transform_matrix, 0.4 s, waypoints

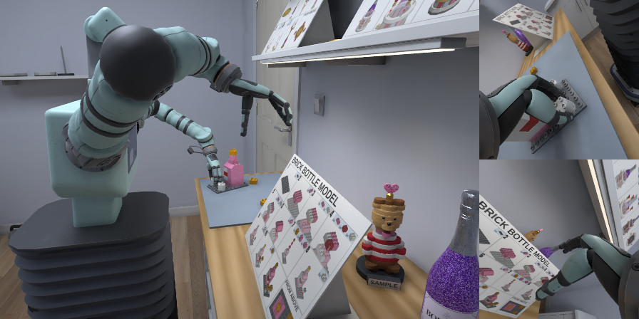R 413 -264 383, 16 -27 -95, 93 -27 23, 81, tips 13 -10 103, 18 89 104, 3 89 105. L 363 347 39, 0 -2 -100, -35 94 -2, 28, tips 13 -17 105, 18 -58 106, 4 -58 105. Base. Camera 228 -883 504, 19 94 -29, 98 -20 -2
right matrix: 0.320 0.934 0.160 0.413 0.923 -0.269 -0.273 -0.264 -0.212 0.235 -0.949 0.383; gripper: 0.081; thumb: 0.013 -0.010 0.103; index: 0.018 0.089 0.104; middle: 0.003 0.089 0.105
left matrix: -0.937 -0.348 0.000 0.363 -0.348 0.937 -0.017 0.347 0.006 -0.016 -1.000 0.039; gripper: 0.028; thumb: 0.013 -0.017 0.105; index: 0.018 -0.058 0.106; middle: 0.004 -0.058 0.105
base: 0.000 0.000 0.000

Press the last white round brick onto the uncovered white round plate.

right matrix: 0.320 0.934 0.161 0.413 0.924 -0.270 -0.273 -0.264 -0.211 0.236 -0.949 0.383
left matrix: -0.937 -0.348 0.000 0.363 -0.348 0.937 -0.018 0.347 0.006 -0.017 -1.000 0.046; gripper: 0.030; thumb: 0.013 -0.016 0.105; index: 0.018 -0.059 0.106; middle: 0.004 -0.059 0.105
